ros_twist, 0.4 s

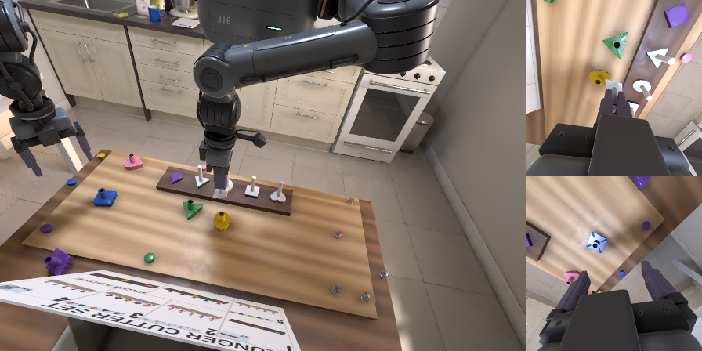R 441 -370 157, 0 0 -100, 77 -64 0, 94. L 387 4 137, 0 0 -100, -99 -12 0, 10. Base. Camera 828 133 604, -73 -4 -69, -16 98 11

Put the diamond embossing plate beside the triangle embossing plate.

right_twist: {linear: {x: 0.000, y: 0.000, z: 0.000}, angular: {x: 0.00, y: 0.00, z: 0.00}}
right_gripper: {position: 0.094}
left_twist: {linear: {x: -0.096, y: -0.203, z: 0.036}, angular: {x: 0.01, y: -0.01, z: 0.69}}
left_gripper: {position: 0.000}
cmd_vel: {linear: {x: 0.000, y: 0.000}, angular: {z: 0.000}}
